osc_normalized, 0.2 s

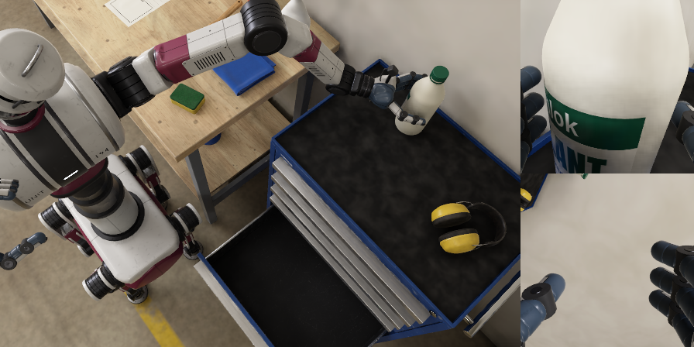R 360 -73 1433, 19 98 -7, -66 18 73, 70, tips 0 -45 145, 23 43 147, 0 43 147, -23 43 147. L 532 843 1070, 82 57 -8, 57 -82 1, 104, tips 0 62 145, 23 -60 147, 0 -60 147, -23 -60 147. Camera 751 72 2048, -31 27 -91, 64 77 1

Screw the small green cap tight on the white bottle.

[0.000, 0.000, 0.000, -0.051, -0.244, 0.013, -0.18, 0.000, 0.000, 0.000, 0.000, 0.000, 0.000, 0.000, 0.000, 0.000, 0.000, 0.000, 0.000, 0.034, 0.027, -0.074, 0.066, -0.067, -0.027, -0.65, 0.000, 0.000, 0.000, 0.000, 0.000, 0.000, 0.000, 0.000, 0.000, 0.000, 0.000, 0.000]
